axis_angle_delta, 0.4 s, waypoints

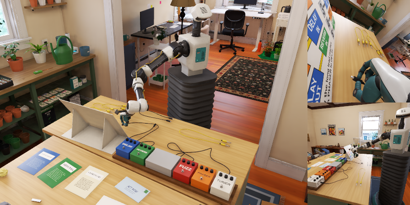R 180 -667 45, 0 -5 -100, -100 -7 1, 0, tips 18 35 106, 20 56 108, 7 45 63, -10 42 56, -22 42 51. Base. Camera 1642 -1120 1051, -80 37 -48, 42 91 0

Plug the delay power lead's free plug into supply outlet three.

position: 1.1 0.6 0.7; rotation: -0.28 -0.46 0.84 2.7; gripper: 0.1; thumb: 0.1 0.7 -0.3; index: 0.0 -0.7 -0.4; middle: 0.0 0.0 0.0; ring: 0.0 0.0 0.0; little: 0.0 0.0 0.0
base: 0.1 0.0 0.0
